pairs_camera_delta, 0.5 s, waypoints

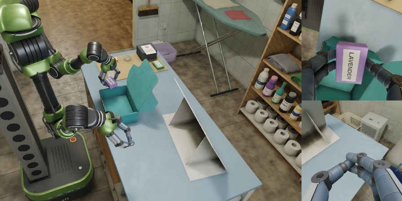R -81 166 952, 67 69 27, -37 63 -69, 0, tips 0 -2 144, 12 -2 143, -12 -2 143. L -231 -111 1401, -4 72 69, 80 -39 45, 43, tips 0 29 144, 12 -32 147, -12 -32 147. Base. Camera 1025, 6 -72 -69

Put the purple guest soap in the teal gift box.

R: position x=+0 y=+1 z=+0 rotation rx=+0.1 ry=+0.1 rz=-0.1 thumb thumb_x=+0 thumb_y=+21 thumb_z=-14 index index_x=+0 index_y=-11 index_z=-6 middle middle_x=+0 middle_y=-13 middle_z=-7 | L: position x=+59 y=+107 z=-102 rotation rx=-1.2 ry=+11.6 rz=+12.9 grip=-15 thumb thumb_x=+0 thumb_y=-31 thumb_z=-13 index index_x=+0 index_y=+28 index_z=-9 middle middle_x=+0 middle_y=+28 middle_z=-9 | base forward=+0 left=+0 turn_left=+0.0
